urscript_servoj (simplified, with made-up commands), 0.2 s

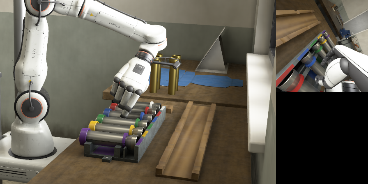R joints -23 -2 113 -66 121 66, 387 47 53, -34 6 -94, 1 -100 -7, 27, tips 21 33 177, 21 99 178, 10 62 96, -14 59 86, -31 57 77. Torso joints 342. Camera 750 -1450 495, -20 95 -23, 97 22 5
servoj([-0.3935, -0.0320, 1.9760, -1.1441, 2.1054, 1.1565])
rq_move(205)
set_thumb([0.021, 0.033, 0.177])
set_index([0.021, 0.099, 0.178])
set_middle([0.010, 0.062, 0.096])
set_ring([-0.014, 0.059, 0.086])
set_little([-0.031, 0.057, 0.077])
set_torso([0.342])

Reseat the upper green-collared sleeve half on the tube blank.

rq_move(196)
set_thumb([0.021, 0.030, 0.177])
set_index([0.021, 0.104, 0.178])
set_middle([0.010, 0.060, 0.101])
set_ring([-0.014, 0.059, 0.088])
set_little([-0.031, 0.057, 0.081])
